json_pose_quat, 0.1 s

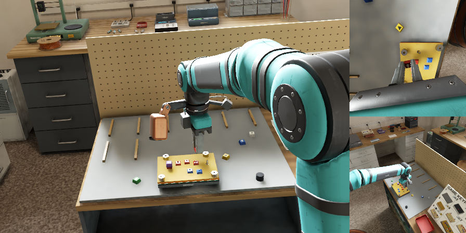R 760 -111 815, 0 0 -100, -99 16 0, 17. Base. Camera -30 287 1412, 81 -34 -49, -42 -91 -6
{"arm": {"position": [0.760, -0.111, 0.815], "rotation": [0.003, -0.647, 0.763, 0.000], "gripper": 0.017}, "base": [0.000, 0.000, 0.000]}

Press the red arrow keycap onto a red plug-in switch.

{"arm": {"position": [0.741, -0.095, 0.808], "rotation": [0.003, -0.582, 0.813, 0.000], "gripper": 0.010}}
